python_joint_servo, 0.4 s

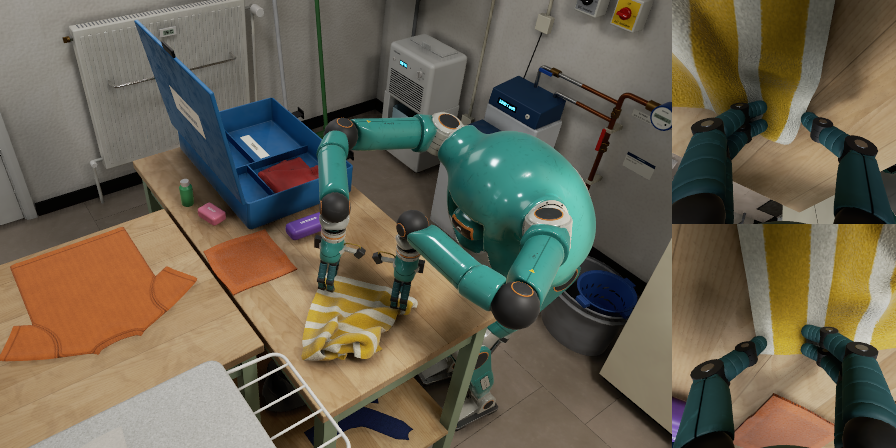R joints 129 38 -84 78 101 -86 19, 560 8 819, 1 0 -100, 66 75 1, 38, tips 0 -28 145, 12 27 146, -12 27 147. L joints 118 69 -73 125 -81 89 -48, 421 135 819, 0 1 -100, -66 -75 -1, 37, tips 0 28 145, 12 -27 147, -12 -26 146. Torso joints 309. Base. Camera 1048 989 1925, -34 -68 -64, -91 42 4
right.servo_j([2.247, 0.663, -1.463, 1.369, 1.754, -1.503, 0.336])
right.gripper.move(0.038)
right.move_thumb(0.000, -0.028, 0.145)
right.move_index(0.012, 0.027, 0.146)
right.move_middle(-0.012, 0.027, 0.147)
left.servo_j([2.064, 1.197, -1.275, 2.183, -1.417, 1.556, -0.837])
left.gripper.move(0.037)
left.move_thumb(0.000, 0.028, 0.145)
left.move_index(0.012, -0.027, 0.147)
left.move_middle(-0.012, -0.026, 0.146)
torso.move(0.309)
base.move(0.000, 0.000, 0.000)

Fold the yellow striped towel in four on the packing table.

right.servo_j([2.242, 0.660, -1.466, 1.367, 1.754, -1.501, 0.335])
right.gripper.move(0.039)
right.move_thumb(0.000, -0.029, 0.146)
right.move_index(0.012, 0.028, 0.147)
left.servo_j([2.045, 1.229, -1.254, 2.180, -1.408, 1.556, -1.026])
left.gripper.move(0.038)
left.move_index(0.012, -0.026, 0.147)
left.move_middle(-0.012, -0.027, 0.147)
